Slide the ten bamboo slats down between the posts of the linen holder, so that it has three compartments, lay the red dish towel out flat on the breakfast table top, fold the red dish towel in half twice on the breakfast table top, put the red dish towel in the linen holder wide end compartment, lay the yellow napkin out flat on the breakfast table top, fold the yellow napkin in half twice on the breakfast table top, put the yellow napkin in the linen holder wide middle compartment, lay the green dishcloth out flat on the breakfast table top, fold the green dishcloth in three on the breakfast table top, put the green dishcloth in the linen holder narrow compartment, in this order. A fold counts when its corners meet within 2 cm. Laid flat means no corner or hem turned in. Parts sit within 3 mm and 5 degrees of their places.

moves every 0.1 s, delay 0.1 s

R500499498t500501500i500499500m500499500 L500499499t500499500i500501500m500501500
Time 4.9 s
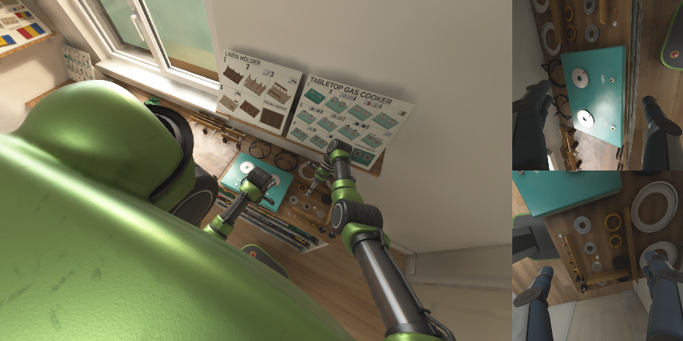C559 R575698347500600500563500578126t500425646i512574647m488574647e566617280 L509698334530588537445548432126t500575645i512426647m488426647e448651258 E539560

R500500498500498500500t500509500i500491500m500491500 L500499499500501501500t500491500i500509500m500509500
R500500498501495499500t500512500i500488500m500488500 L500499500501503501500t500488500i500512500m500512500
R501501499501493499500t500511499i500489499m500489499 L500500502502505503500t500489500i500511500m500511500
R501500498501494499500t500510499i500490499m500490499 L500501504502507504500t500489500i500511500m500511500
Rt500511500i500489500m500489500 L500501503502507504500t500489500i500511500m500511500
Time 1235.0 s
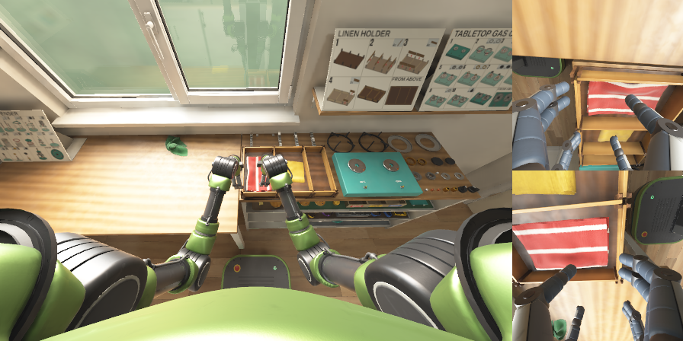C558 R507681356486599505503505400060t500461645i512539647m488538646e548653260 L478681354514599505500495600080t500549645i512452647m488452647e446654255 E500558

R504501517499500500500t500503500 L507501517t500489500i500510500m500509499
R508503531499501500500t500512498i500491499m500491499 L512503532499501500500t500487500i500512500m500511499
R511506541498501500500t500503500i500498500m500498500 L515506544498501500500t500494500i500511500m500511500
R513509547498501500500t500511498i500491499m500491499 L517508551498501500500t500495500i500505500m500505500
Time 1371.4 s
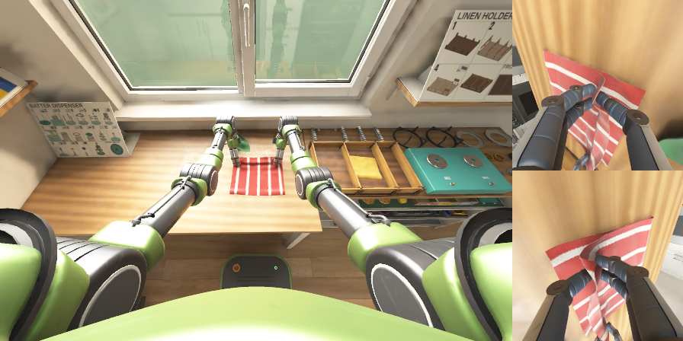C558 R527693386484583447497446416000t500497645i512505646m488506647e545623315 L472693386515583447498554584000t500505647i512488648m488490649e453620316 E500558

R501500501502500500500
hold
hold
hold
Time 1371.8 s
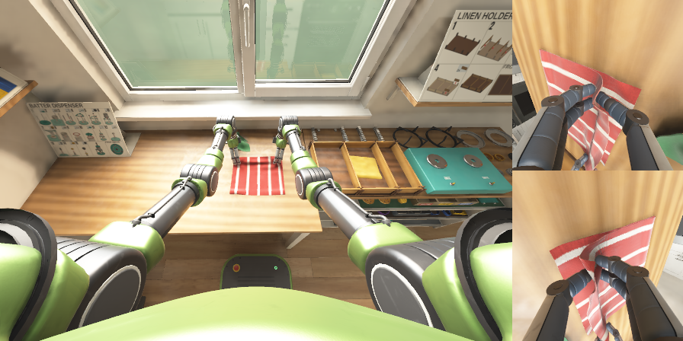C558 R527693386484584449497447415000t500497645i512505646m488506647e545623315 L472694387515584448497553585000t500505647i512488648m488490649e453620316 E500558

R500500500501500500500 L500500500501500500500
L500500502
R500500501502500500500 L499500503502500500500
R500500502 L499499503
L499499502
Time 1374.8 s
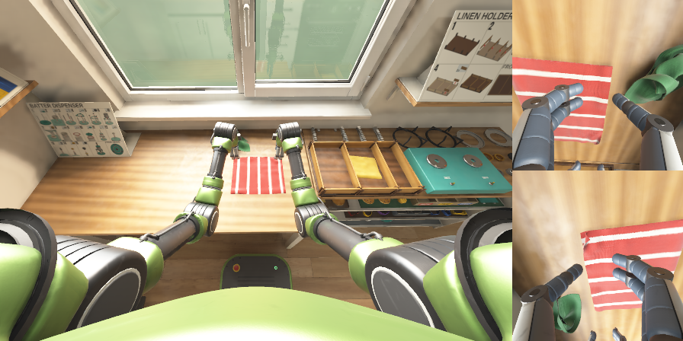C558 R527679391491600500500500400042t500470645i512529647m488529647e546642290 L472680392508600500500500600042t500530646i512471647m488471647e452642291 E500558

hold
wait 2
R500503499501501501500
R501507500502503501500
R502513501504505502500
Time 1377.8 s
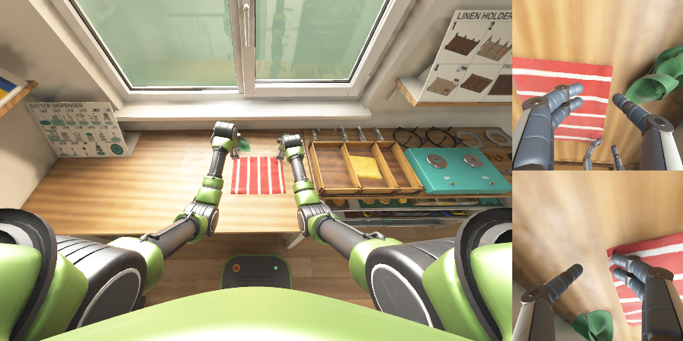C558 R532696403483597517480514403042t500470645i512529647m488529647e548643290 L472679392508600499500501600042t500530646i512471647m488471647e452642291 E500558

R503499503
R502499503
R501500503
R501499503
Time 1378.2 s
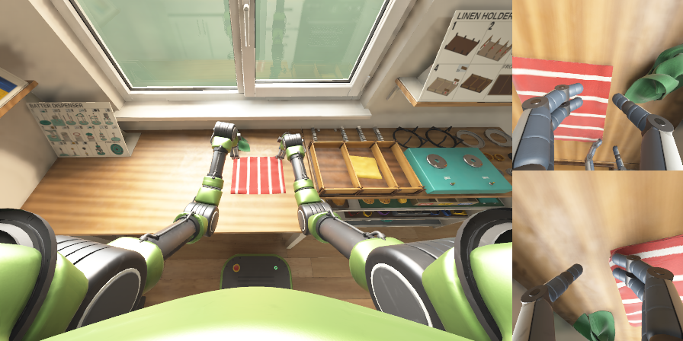C558 R533696405482597517480514403042t500470645i512529647m488529647e548642291 L472679392508600499500501600042t500530646i512471647m488471647e452642291 E500558

hold
hold
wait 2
R501499500
R501500501
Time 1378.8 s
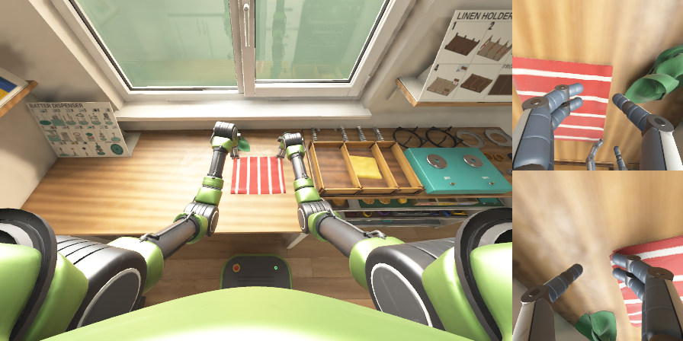C558 R533695406483597517480514403042t500470645i512529647m488529647e548641292 L472679392508600499500501600042t500530646i512471647m488471647e452642291 E500558

R501500502
R501500502
hold
R501500500
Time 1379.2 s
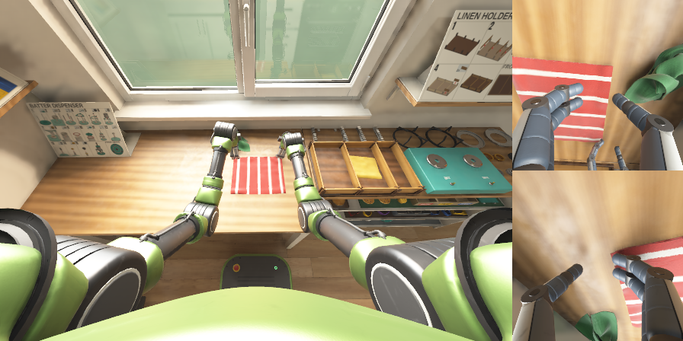C558 R533696406483597517480514403042t500470645i512529647m488529647e548641293 L472679392508600499500501600042t500530646i512471647m488471647e452642291 E500558

R501501499
R501502499
hold
hold
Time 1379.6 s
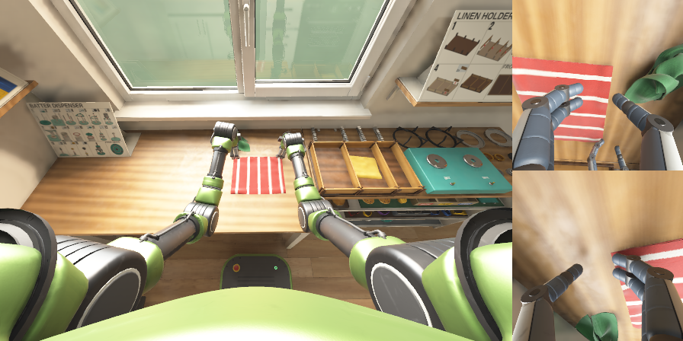C558 R533696407483597517480514403042t500470645i512529646m488529647e549641293 L472679392508600499500501600042t500530646i512471647m488471647e452642291 E500558

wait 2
R500499499
R500498499
R500496500
R499494500
R500491500
R500489500
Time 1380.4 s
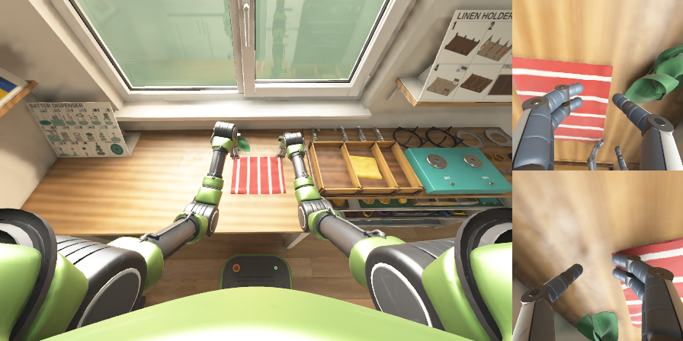C558 R533695407483597517480514403042t500470645i512529646m488529647e549641293 L472679392508600499500501600042t500530646i512471647m488471647e452642291 E500558

R500487498499499499500
R499486497498498498500
R497484495497496498500
R494483492496496497500
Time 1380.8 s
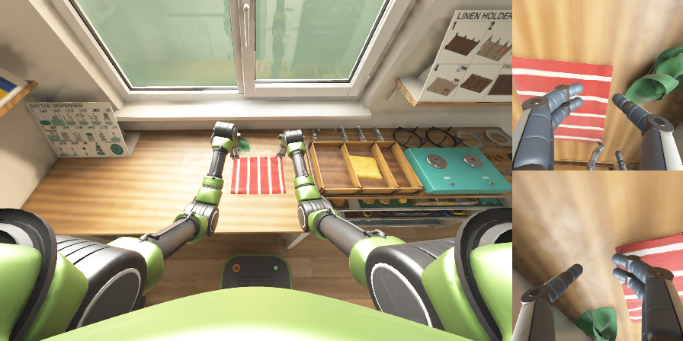C558 R533692406484597516481513403042t500470645i512529646m488529647e548641294 L472679392508600499500501600042t500530646i512471647m488471647e452642291 E500558

R492481489496495497500
R489479488496496497500
R490481488496496498500
R491484489497497498500
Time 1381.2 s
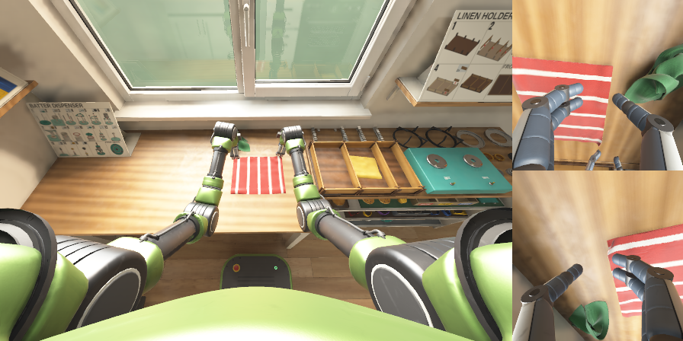C558 R531686403486598511486509401042t500470645i512529646m488529647e548640294 L472679391508600499500501600042t500530646i512471647m488471647e452642291 E500558

R494489492
hold
hold
hold
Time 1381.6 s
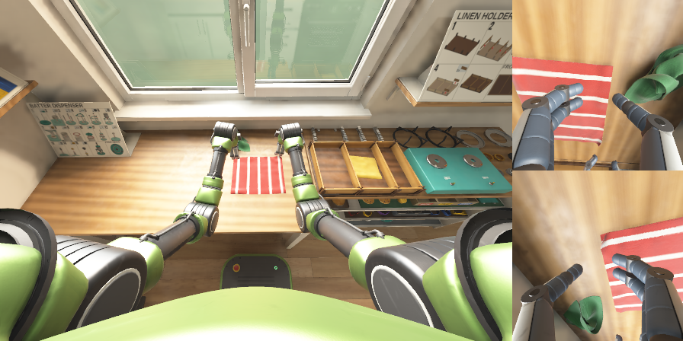C558 R529683401487599509488507401042t500470645i512529646m488529647e547641293 L472679392508600499500501600042t500530646i512471647m488471647e452642291 E500558

hold
R500503499501501500500
R501507499501502501500
R501513499502503502500
R501516498503504502500
R502518498504505503500
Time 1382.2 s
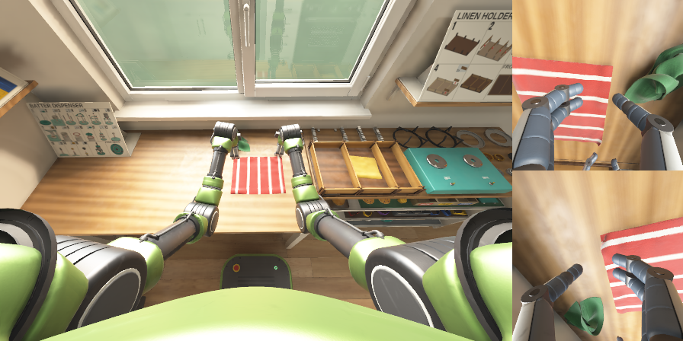C558 R529685401486599510487508401042t500470645i512529646m488529647e547641293 L472679392508600499500501600042t500530646i512471647m488471647e452642291 E500558

R502517497504505503500
R503515499504504502500
R503514500503503502500
R504513502
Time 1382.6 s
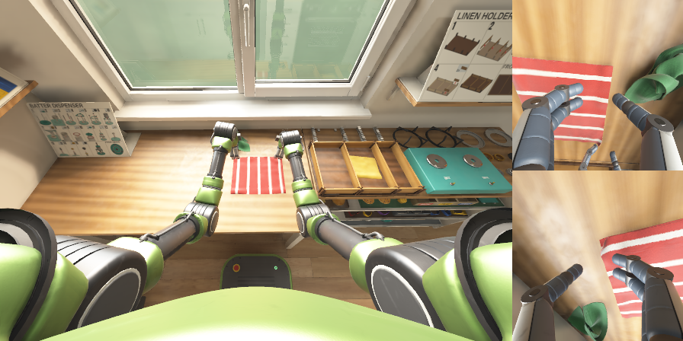C558 R530690401484598514481511402042t500470645i512529646m488529647e547643290 L472679392508600499500501600042t500530646i512471647m488471647e452642291 E500558

R504512504502501502500
R504508506
R504505507
R504502508
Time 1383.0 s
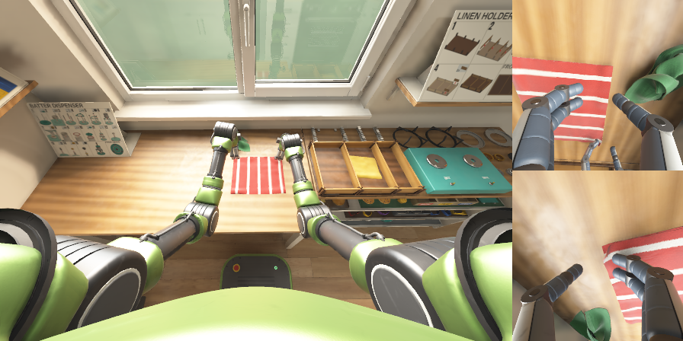C558 R531695402483597517480513403042t500470645i512529646m488529647e548643290 L472679392508600499500501600042t500530646i512471647m488471647e452642291 E500558

R504502508
R504501507
R504500507
R504500506
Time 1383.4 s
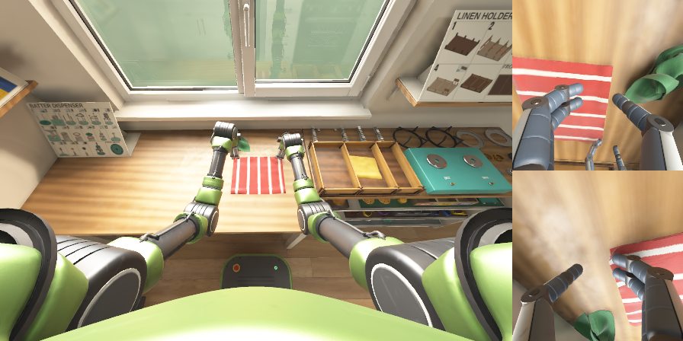C558 R532696405482597517480513403042t500470645i512529646m488529647e548642292 L472679392508600499500501600042t500530646i512471647m488471647e452642291 E500558

R504500505
R503501503
R503500503
R502500502
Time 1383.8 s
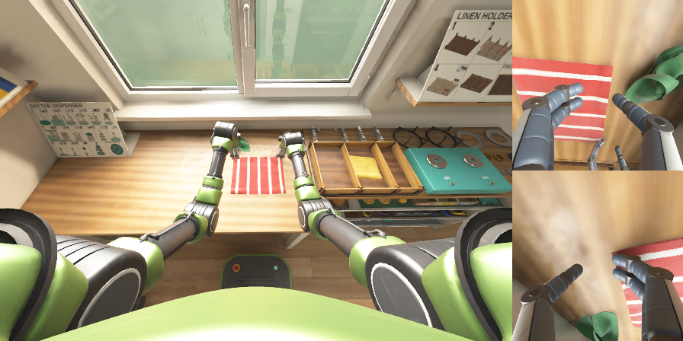C558 R533696407482597517479513403042t500470645i512529647m488529647e549640294 L472679392508600499500501600042t500530646i512471647m488471647e452642291 E500558

R501501501
R501502500
hold
hold
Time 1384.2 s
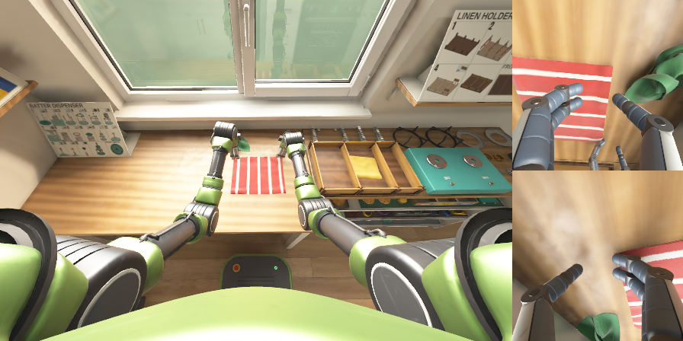C558 R534696408482597517479513403042t500470645i512529646m488529647e549640295 L472679392508600499500501600042t500530646i512471647m488471647e452642291 E500558

R500501499
hold
hold
hold
hold
hold
hold
Ri500501501
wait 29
R501500499
R501499499
R501497499
R500494499
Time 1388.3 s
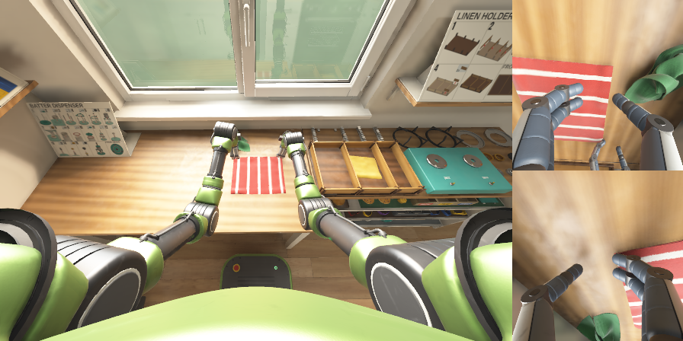C558 R534696408482597517479513403042t500470645i512529647m488529647e549640295 L472679392508600499500501600042t500530646i512471647m488471647e452642291 E500558

R499491499
R499489499
R499488499i500499499
R499488497499499499500
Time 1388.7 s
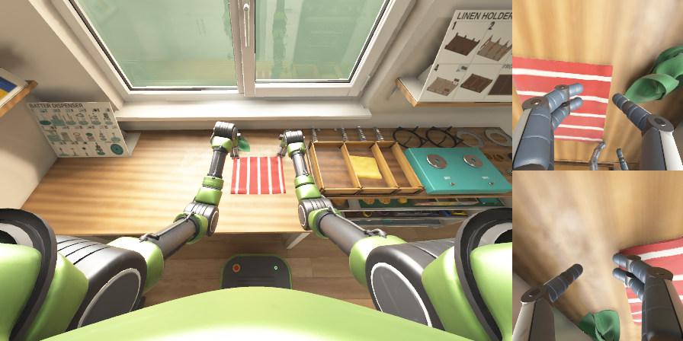C558 R534694408482597517479513403042t500470645i512530647m488529647e549640295 L472679392508600499500501600042t500530646i512471647m488471647e452642291 E500558

R498487496498497498500
R496485493497496497500
R493484490496496497500
R491482486496496497500
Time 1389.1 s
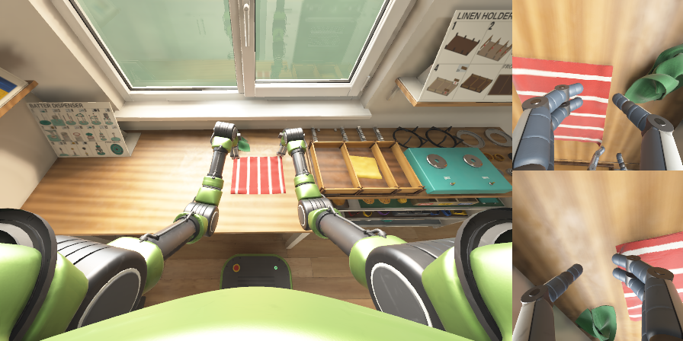C558 R533690407484598515483512402042t500470645i512529646m488529647e548640295 L472679391508600499500501600042t500530646i512471647m488471647e452642291 E500558

R490481484496496497500
R490482485497496498500
R491485487497497498500
R494490492498498499500
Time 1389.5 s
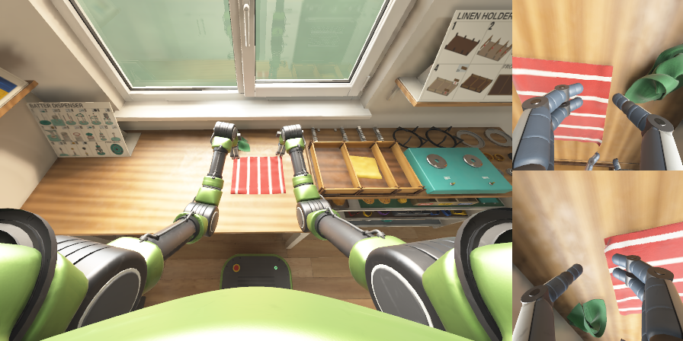C558 R531685402486599510487509401042t500470645i512529646m488529647e547641294 L472679392508600499500501600042t500530646i512471647m488471647e452642291 E500558

hold
hold
hold
hold
R500500495499502500500t500504500i500496500m500495500
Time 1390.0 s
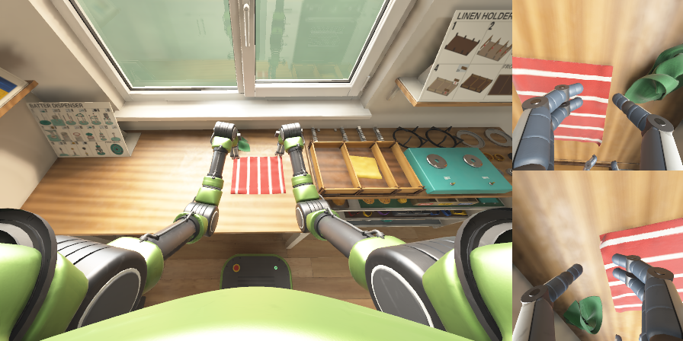C558 R529683401487599509488507401042t500470645i512529646m488529647e547641293 L472679392508600499500501600042t500530646i512471647m488471647e452642291 E500558

R500501491497505499500
R499502487494508499500t500504500i500496500m500495500
R499503484492511499500m500498500
R498504483491513499500t500511497i500492498m500492498
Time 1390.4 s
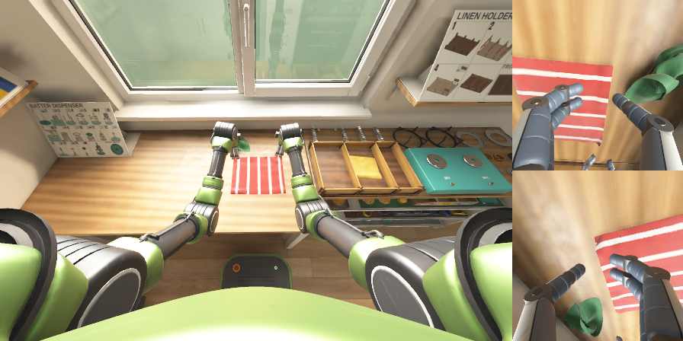C558 R529683398488599506483504402033t500474645i512525646m488524646e546641293 L472679392508600499500501600042t500530646i512471647m488471647e452642291 E500558

R499505483491514499500t500502500i500498500m500498500
R499506486490514498500t500509498i500493499m500492499
R500507488490514498500t500496502i500502501m500503501
R499508491490514498500
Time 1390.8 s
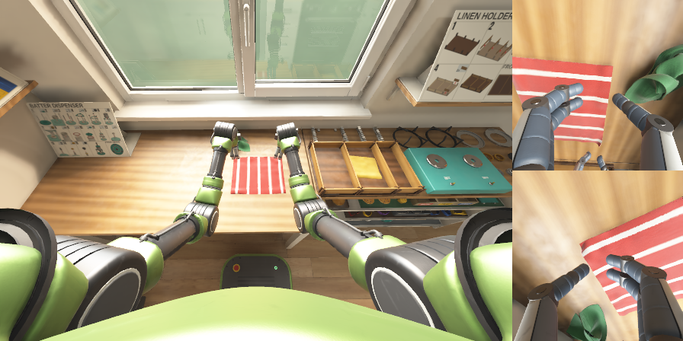C558 R529685393489599497468494405021t500481644i512519645m488518646e545641293 L472679392508600499500501600042t500530646i512471647m488471647e452642291 E500558

R499508493491514498500
R499509494493513498500
R499509496495512498500
R499511498497511498500
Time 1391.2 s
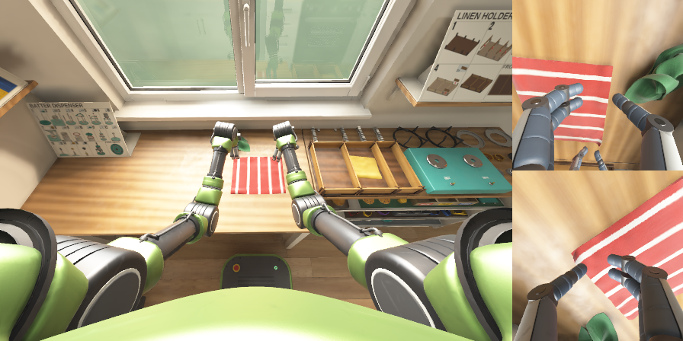C558 R529688391490599490456487411029t500476646i512522646m488523646e543638296 L472679392508600499500501600042t500530646i512471647m488471647e452642291 E500558

R499512499499511498500
R499513500500511498500
R499512501500510498500
R500510502501507498500
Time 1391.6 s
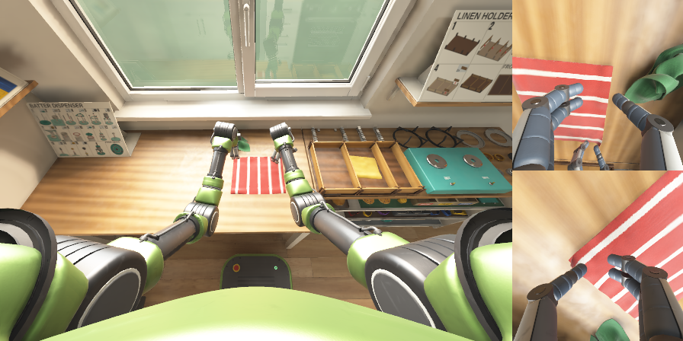C558 R529692391491599489444486418029t500476646i512522646m488523647e542637298 L472679391508600499500501600042t500530646i512471647m488471647e452642291 E500558

R502508504
R504506505
R506505506502500499500
R506504506502500498500
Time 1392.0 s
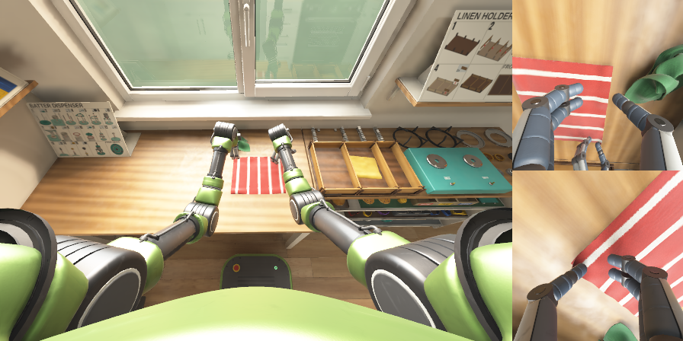C558 R529695392492599490440487421030t500476646i512522646m488523647e542636299 L472679391508600499500501600042t500530646i512471647m488471647e452642291 E500558

R506504505503500498500
R505504504503500498500
R503504503503500497500
R502504501504500497500
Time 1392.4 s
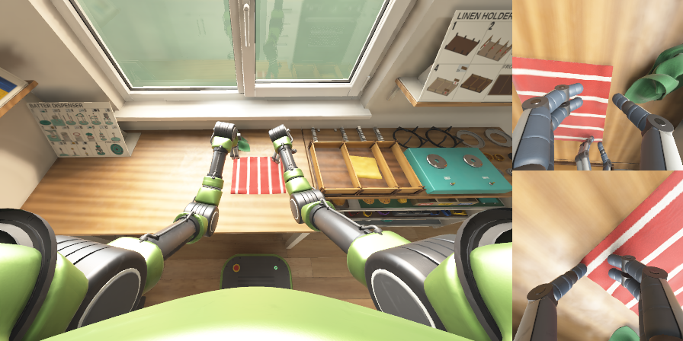C558 R531697395494600492440490421030t500476646i512522646m488523647e542636300 L472679391508600499500501600042t500530646i512471647m488471647e452642291 E500558

R500503500504500497500
R500503499504500497500
R500502499503500498500
R501502499502500498500t500499500
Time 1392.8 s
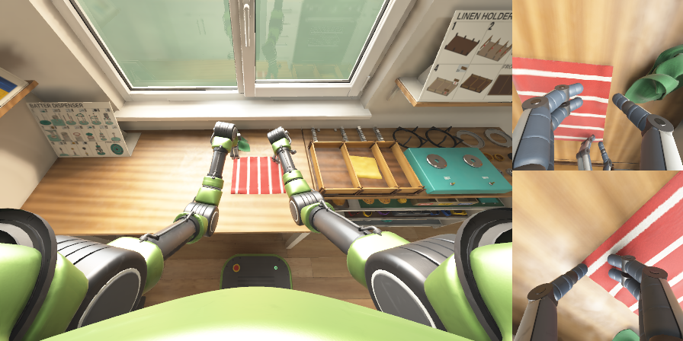C558 R531698395497600497440496420028t500477645i512522646m488523647e542637299 L472679392508600499500501600042t500530646i512471647m488471647e452642291 E500558

hold
Rt500498500
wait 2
Rt500498501
Ri500501501
Rt500497501
Rt500504500i500496500m500495500
R500502498i500495500
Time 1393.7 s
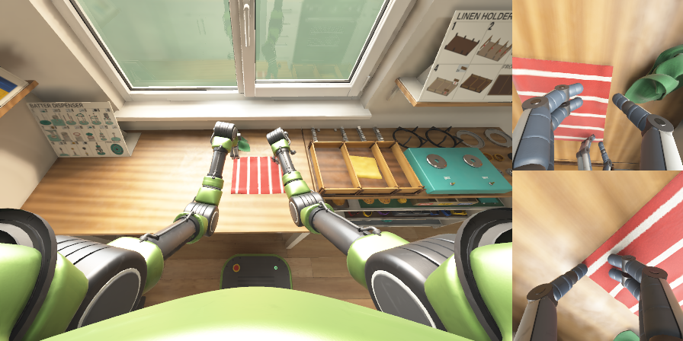C558 R532698396499600498440498420029t500477645i512523647m488523647e541637298 L472679392508600499500501600042t500530646i512471647m488471647e452642291 E500558

R500503498t500501500i500499500m500499500
Rt500511496i500491497m500491497
Rt500520491i500484494m500484494
Rt500521491i500483494m500483494
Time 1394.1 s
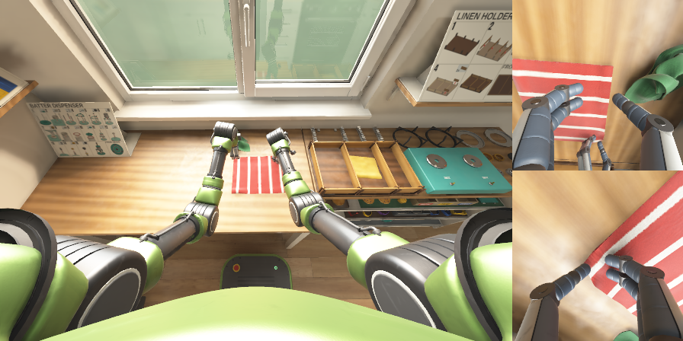C558 R531698395499600498440498420015t500485643i512516645m488517645e541637298 L472679392508600499500501600042t500530646i512471647m488471647e452642291 E500558

Rt500511496i500490497m500490497
Rt500503500i500496500m500497500
Rt500499502i500498501m500500501
R501500499t500498502i500499501m500501501
Rt500497502i500500501m500502501
